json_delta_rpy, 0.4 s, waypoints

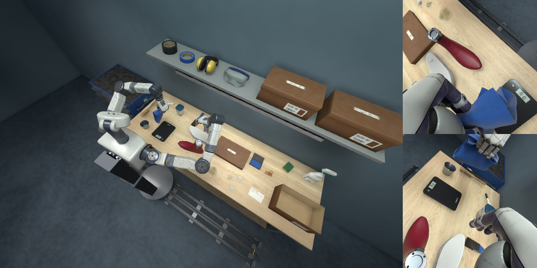R 440 -401 398, 0 0 -100, 17 99 0, 96, tips 15 -12 123, 21 103 125, 4 106 125, -12 107 122, -27 102 104. L 416 -17 396, 7 46 -88, 15 87 47, 9, tips 15 -26 125, 21 -50 126, 4 -50 127, -13 -48 122, -27 -69 109. Base. Camera -109 -642 1342, 46 20 -87, 48 -88 5

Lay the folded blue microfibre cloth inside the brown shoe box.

{"right": {"position": {"x": -0.9, "y": 0.8, "z": -0.1}, "thumb": {"thumb_x": 0.0, "thumb_y": -0.3, "thumb_z": -0.1}, "index": {"index_x": 0.3, "index_y": 3.6, "index_z": -1.5}, "middle": {"middle_x": 0.0, "middle_y": 0.2, "middle_z": 0.0}, "ring": {"ring_x": 0.0, "ring_y": 0.2, "ring_z": -0.1}, "little": {"little_x": -0.4, "little_y": 2.6, "little_z": -1.6}}, "left": {"position": {"x": -0.9, "y": 0.4, "z": 0.9}, "grip": 0.00, "thumb": {"thumb_x": 1.0, "thumb_y": -24.0, "thumb_z": -7.1}, "index": {"index_x": -0.9, "index_y": 10.2, "index_z": -3.9}, "middle": {"middle_x": 0.6, "middle_y": 7.4, "middle_z": -3.6}, "ring": {"ring_x": 0.5, "ring_y": 0.6, "ring_z": -0.7}, "little": {"little_x": 0.2, "little_y": 0.1, "little_z": 0.0}}, "base": {"forward": -5.2, "left": -90.0, "turn_left": 0.0}}
